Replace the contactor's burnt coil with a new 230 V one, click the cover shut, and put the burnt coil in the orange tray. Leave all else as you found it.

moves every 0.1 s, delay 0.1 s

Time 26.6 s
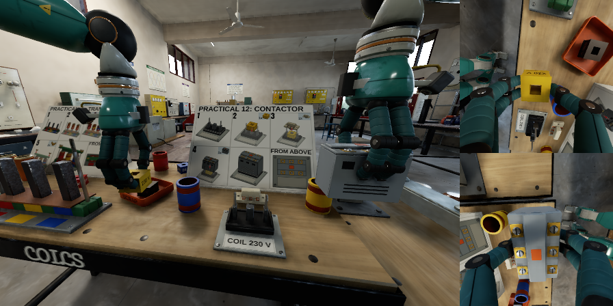C515 R551518311500600500488500401051t500466645i512534646m488534646e605467259 L456529322501600500500500600038t500526644i512472646m488472646e388453288

L552500501500504501500e542503528
L552500500500504500500e543504525
L552500500499504499500e544505522
L552499501500504499500
L552499501500504500500
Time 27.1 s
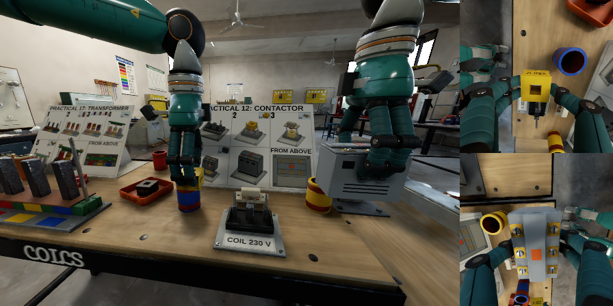C515 R551518311500600500488500401051t500466645i512534646m488534646e605467260 L484528322500600498507502600038t500526644i512472646m488472646e410455303

L552500500500503500500
L549500500500503500500
L542500501500503500500
L528505500500502499500
L513510500
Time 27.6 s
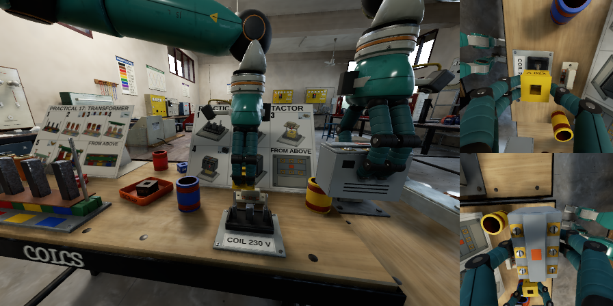C515 R551518311500600500488500401051t500466645i512534646m488534646e605467260 L509529323499600498513503599038t500526644i512472646m488472646e435458310

L504508500
hold
hold
hold
L500509500500501500500
L500518500
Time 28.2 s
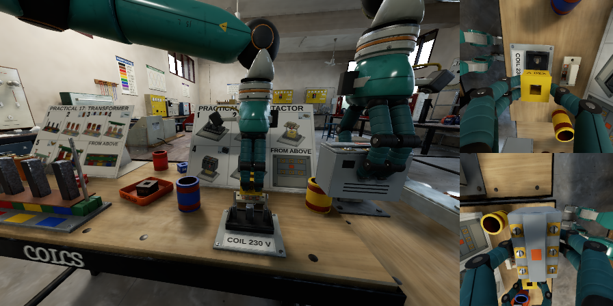C515 R551518311500600500488500401051t500466645i512534646m488534646e605467260 L511531323500600498513502599038t500526644i512472646m488472646e439460310

L499521500
L500518501
L500514500
L499512500
L500513500t500470488i500526491m500526491
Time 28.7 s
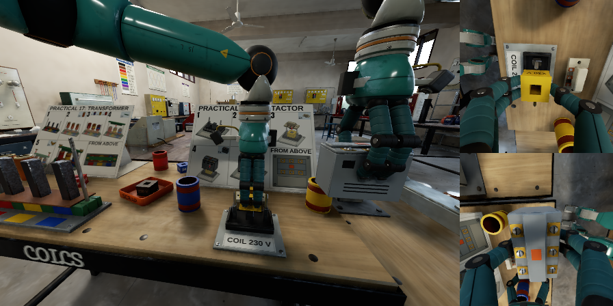C515 R551518311500600500488500401051t500466645i512534646m488534646e605467259 L511541323500600498514502599038t500526644i512472646m488472646e440465310

L500515500
L500515500
L500513500
Ri500471491 L500508500
hold
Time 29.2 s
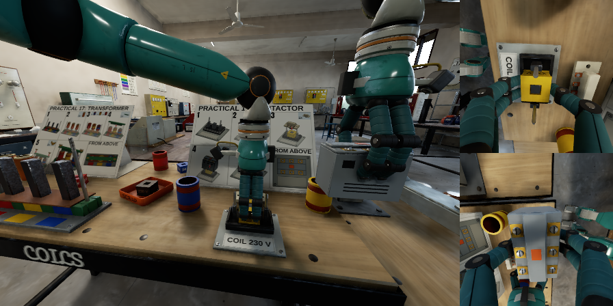C515 R551518311500600500488500401051t500466645i512534646m488534646e605467259 L511549323500600498514502599038t500526645i512472646m488472646e441469310

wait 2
Lt500484495i500514496m500514496
L500500500t500501500i500501500m500501500
Lt500501500i500499500m500499500
L500498500t500502500i500497500m500497500
L500490500t500503500i500496500m500496500
L500478500t500508500i500492500m500492500e497485499
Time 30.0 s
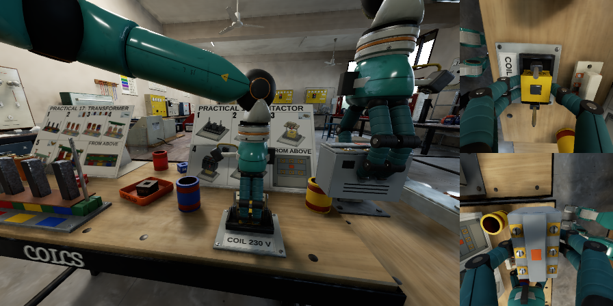C515 R551518311500600500488500401051t500465645i512534646m488534646e605467260 L511549323500600498514502599043t500529645i512470646m488470646e441470311

L500467500t500510500i500492500m500492500e496479499
L500463501t500505500i500498500m500497500e497479499
L501471508t500503500i500499500m500498500e500485499
L503478518500500500500t500500501m500500501
L505489531501500500500t500495500i500503500m500504500
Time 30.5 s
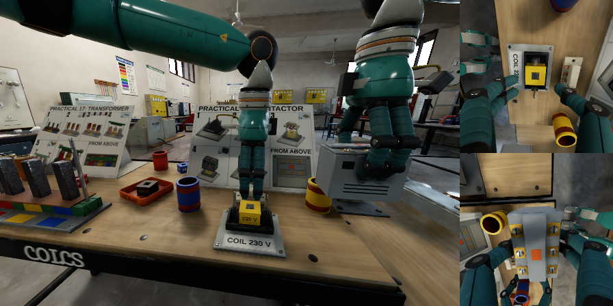C515 R551518311500600500488500401051t500465645i512534646m488534646e605467259 L511534325500600498514502599058t500538645i512463646m488463646e439461310

L506498540t500497500m500503500
L506507539501500500500t500494499i500505499m500505499
L504514533t500485497i500513498m500512498
L502518520502500500500t500496500i500503500m500503500
L501519508t500504501i500498501m500498501
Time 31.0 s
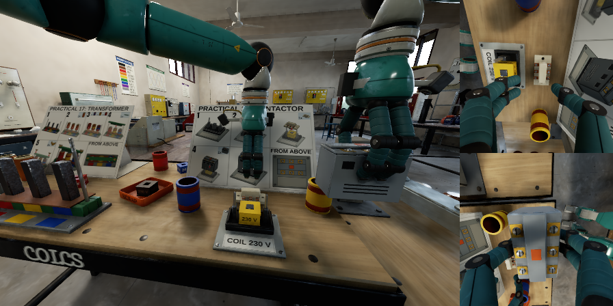C515 R551518311500600500488500401051t500465645i512534646m488534646e605467259 L514534343500600499514501599044t500530644i512469646m488469646e448464310

L500512501m500495501
L500504500
hold
hold
L500513500500499501500t500496500i500504500m500504500
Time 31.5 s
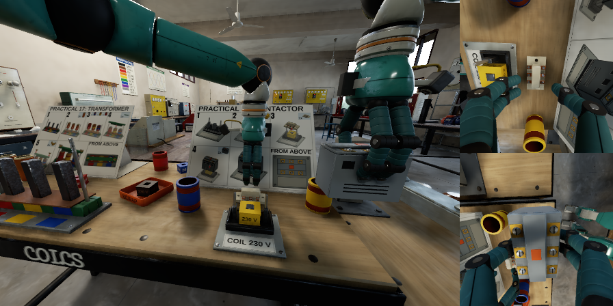C515 R551518311500600500488500401051t500465645i512534646m488534646e605467259 L514539345500600500514500599050t500534645i512467647m488467647e449467310

L500524500i500503500
L500526500499499500500t500486497i500511498m500511498
L500519500t500494500i500506500m500506500
R500499500 L500511500t500489500i500511500m500511500
Lt500491502i500510501m500510501
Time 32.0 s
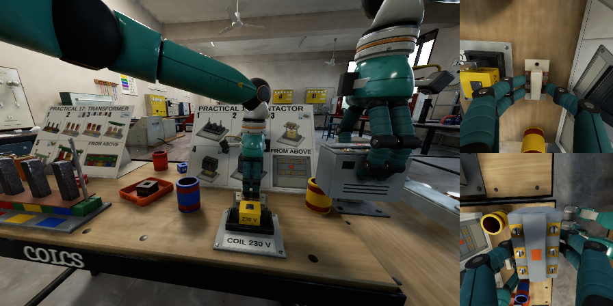C515 R551518311500600500488500401051t500465645i512534646m488534646e605467259 L514549345500600499513501599031t500524644i512476646m488476646e451472310

Lt500490501i500511500m500511500
L500500499t500492497i500507498m500507498
Lt500483491i500514494m500514494
Lt500473484i500521490m500521490
Lt500472483i500522489m500522489
